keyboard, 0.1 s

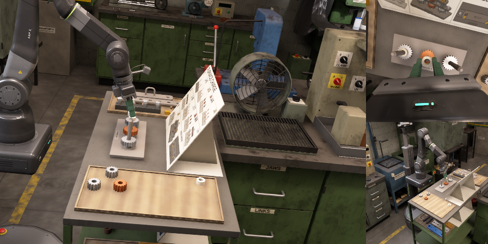R -109 620 1419, 27 96 10, 35 0 -94, 27. Base. Camera 737, 5 41 91, 99 -13 0

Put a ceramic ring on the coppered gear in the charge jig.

> d1 f1 s1 x8
